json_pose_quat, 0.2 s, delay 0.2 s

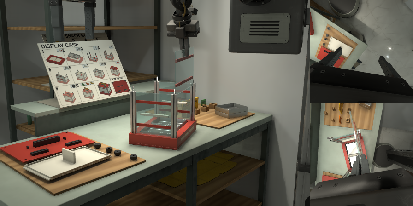R 364 -187 341, 1 -34 -94, -100 -2 0, 4. L 432 421 427, 0 0 -100, 0 100 0, 110. Base. Camera -50 1121 454, 37 -90 -22, -92 -38 0
{"right": {"position": [0.364, -0.187, 0.341], "rotation": [0.122, 0.704, -0.689, 0.124], "gripper": 0.004}, "left": {"position": [0.432, 0.421, 0.427], "rotation": [0.000, 0.000, -1.000, 0.000], "gripper": 0.110}, "base": [0.000, 0.000, 0.000]}

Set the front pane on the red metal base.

{"right": {"position": [0.363, -0.186, 0.332], "gripper": 0.000}}
